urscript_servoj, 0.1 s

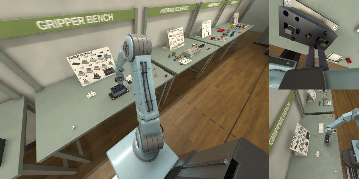R joints 27 33 16 109 -25 47 -53, 524 -127 97, 0 1 -100, 61 -79 -1, 9. Torso joints 458. Base. Camera 2 135 665, 54 -42 -73, -62 -78 0
servoj([0.4749, 0.5683, 0.2805, 1.8981, -0.4390, 0.8255, -0.9334])
rq_move(222)
set_torso([0.458])
set_base([0.000, 0.000, 0.0000])

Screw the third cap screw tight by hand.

servoj([0.3826, 0.5574, 0.1543, 1.8973, -0.3290, 0.8098, -0.5502])
rq_move(255)
